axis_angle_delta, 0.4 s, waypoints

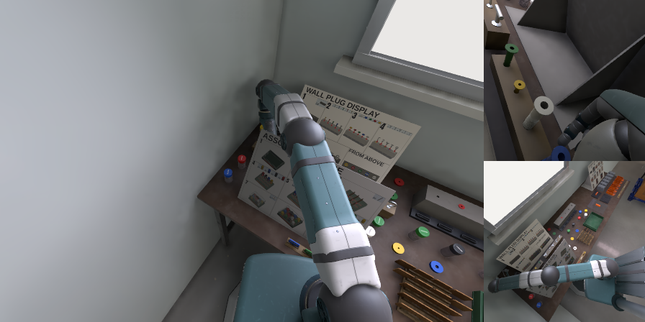R 613 193 73, 16 -7 -98, -97 -20 -14, 17, tips 15 25 125, 15 70 126, 7 43 74. Base. Camera 11 189 789, 56 12 -82, 21 -98 0

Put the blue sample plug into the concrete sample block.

position: 0.0 0.0 -0.7; rotation: -0.36 -0.81 0.46 0.1; gripper: 1.4; thumb: 0.0 0.3 0.0; index: 0.0 -0.3 0.0; middle: 0.0 0.0 0.0
base: 0.0 0.0 0.0
